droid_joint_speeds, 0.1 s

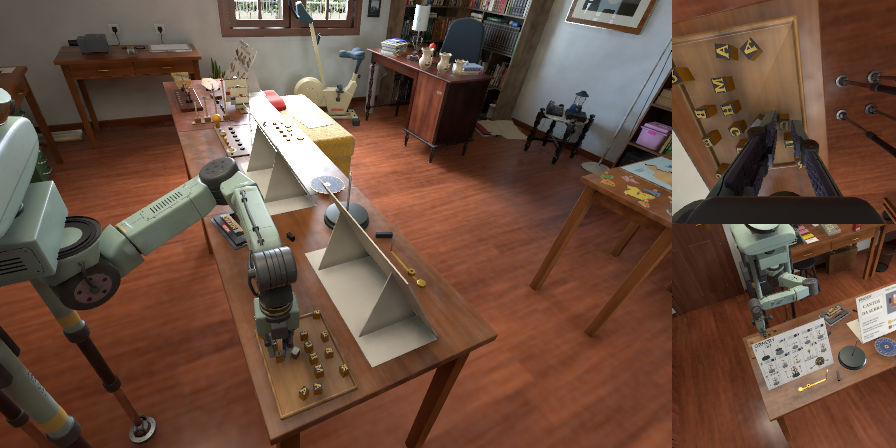R joints -26 105 81 117 -107 -91 8, 572 -238 56, 0 0 -100, -98 18 0, 18. Torso joints 550. Base. Camera 457 -680 746, 37 71 -60, 90 -42 6

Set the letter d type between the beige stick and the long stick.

[0.00, 0.00, 0.00, 0.01, 0.00, 0.00, -0.01, 0.85, 0.000, 0.000, 0.000, 0.00]
